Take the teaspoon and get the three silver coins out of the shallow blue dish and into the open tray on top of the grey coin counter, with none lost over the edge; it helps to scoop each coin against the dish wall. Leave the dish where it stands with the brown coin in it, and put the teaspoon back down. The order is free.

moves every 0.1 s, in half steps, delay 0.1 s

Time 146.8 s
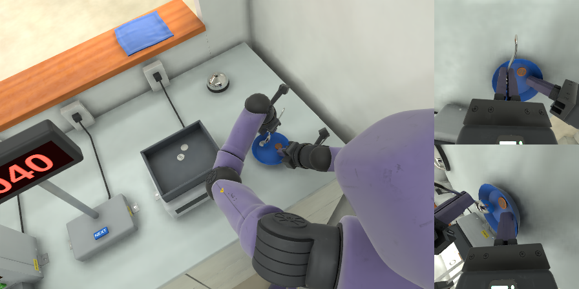C558 R516705363452570553557571458000e579646307 L512697378521595524569502427002e479657315

R506478492498498496500 L502500494497502508500
R511468488495496489500 L502500494498500506500
R518452483490494483500 L501500496498500506500
R525438481486492478500 L501500496497500508500
R535424480485488473500 L501500496497500508500
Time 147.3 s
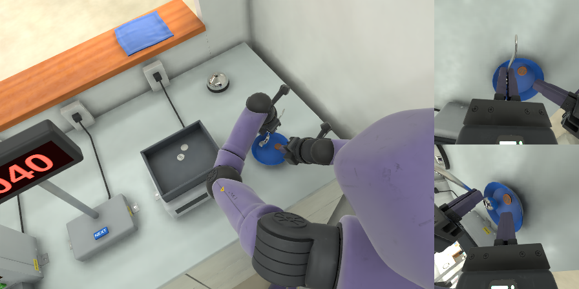C558 R518698361456575549563565457000e582638310 L511698378517596521568504427002e480656316

R542412477483484472500 L501500496498500506500
R546408478482484473500 L502498494500500507500
R547410481482484473500 L503500492501500510500
R545412480481482475500 L504500493504500515500
R547410481481482475500 L506500492512500522500
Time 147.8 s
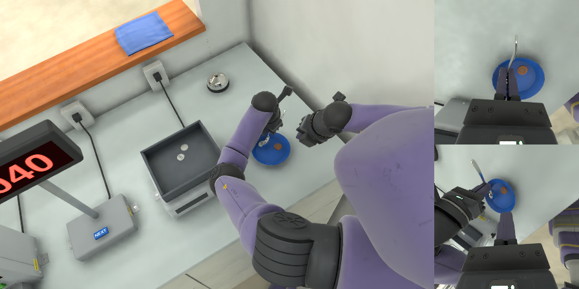C558 R530675357472591531582539459000e588618311 L512698377510598520567508427002e482656317

R548410482481482475500 L507500490517500526500
R547408481481482478500 L507500490519500525500
R544408481482482481500 L506500492522500524500
R540410484484482484500 L504502493522500524500
R530422484492484490500 L503502495522500524500
